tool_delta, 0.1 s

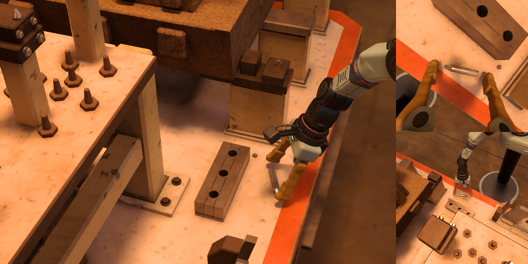R 140 906 848, -40 92 -3, -8 -1 100, 92. Camera 934, -2 68 74, 100 3 0

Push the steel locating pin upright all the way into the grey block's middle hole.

R508499486499496488492
